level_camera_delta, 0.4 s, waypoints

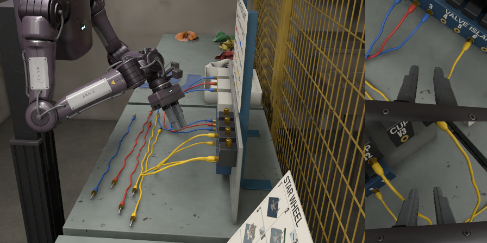R 0 531 1135, 44 84 -32, -59 0 -81, 20. L -9 595 1414, 49 84 22, 45 -3 -89, 21. Base. Camera 771, 1 42 91, 100 -2 0

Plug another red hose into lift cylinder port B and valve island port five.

R415562460501550500500 L430508589502449501500 B500500500
